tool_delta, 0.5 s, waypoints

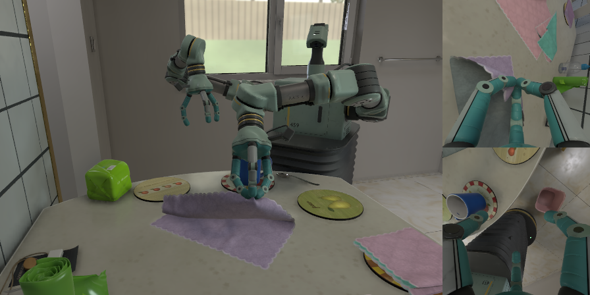R -61 223 1028, 14 97 -20, -29 23 93, 105, tips 0 -61 147, 53 30 146, -52 30 147. L 62 282 583, -3 69 -72, -4 -72 -69, 1, tips 0 8 146, 9 -3 145, -7 -3 145. Camera 393, 0 30 95, 100 1 0

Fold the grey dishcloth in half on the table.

R500500500t500500500i500500500m499501500 L495497530497508491499t500493496i490504495m509504495
